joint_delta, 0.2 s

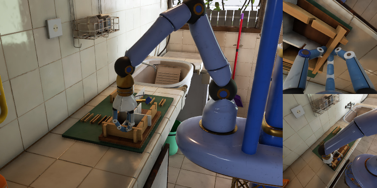R joints -7 20 32 114 -15 49 -43, 401 219 77, 3 -1 -100, 1 100 -1, 5, tips 0 -17 146, 5 5 145, -5 5 145. Torso joints 523. Base. Camera 46 1035 592, 31 -87 -38, -94 -33 0

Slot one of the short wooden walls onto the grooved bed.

R500500500500499499500495t500507497i492495495m508495495 B500500500
